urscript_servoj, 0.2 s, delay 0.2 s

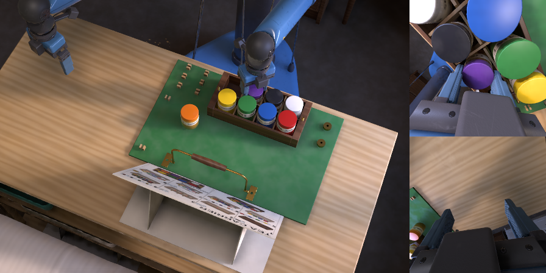R joints 9 31 79 0 -109 2, 602 -302 233, 0 0 -100, -20 -98 0, 94. L joints -6 -15 108 0 -94 57, 341 187 78, 0 0 -100, 77 -63 0, 51. Torso joints 815. Base. Camera 1191 489 1614, -38 -21 -90, -48 88 0
servoj([0.1625, 0.5355, 1.3750, -0.0036, -1.9091, 0.0426]) # right
rq_move(0) # right
servoj([-0.1086, -0.2567, 1.8903, 0.0019, -1.6351, 0.9949]) # left
rq_move(116) # left
set_torso([0.815])
set_base([0.000, 0.000, 0.0000])

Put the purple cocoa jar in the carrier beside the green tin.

servoj([0.1624, 0.5360, 1.3740, -0.0037, -1.9086, 0.0426]) # right
servoj([-0.1079, -0.2550, 1.8874, 0.0022, -1.6347, 0.9942]) # left
rq_move(75) # left
set_base([0.000, 0.000, -0.0003])
